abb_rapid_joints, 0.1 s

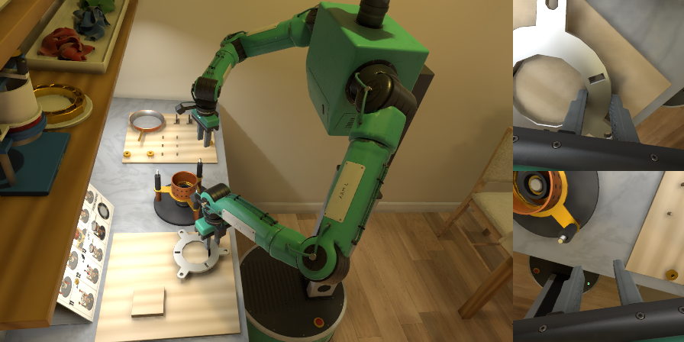R joints 51 37 -76 114 58 -92 45, 468 -128 195, 1 0 -100, 45 -89 0, 36. L joints 30 42 -68 102 44 -78 -4, 449 213 37, 0 0 -100, -87 -50 0, 28. Torso joints 902. Base. Camera 562 965 1015, -21 -73 -65, -98 15 14
T_ROB_R: MoveAbsJ [51.4,37.0,-75.6,113.6,57.8,-92.2,44.9], vmax, fine, tool0;
T_ROB_R: g_MoveTo 36.4;
T_ROB_L: MoveAbsJ [30.2,41.8,-67.8,101.6,44.1,-77.6,-4.3], vmax, fine, tool0;
T_ROB_L: g_MoveTo 27.8;
Set_torso [902.1];
Set_base [0.0,0.0,0.0];

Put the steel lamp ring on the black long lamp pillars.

T_ROB_R: MoveAbsJ [51.9,39.7,-76.7,114.7,58.5,-90.4,35.9], vmax, fine, tool0;
T_ROB_L: MoveAbsJ [30.2,41.8,-67.8,101.6,44.2,-77.7,-4.3], vmax, fine, tool0;
T_ROB_L: g_MoveTo 18.0;
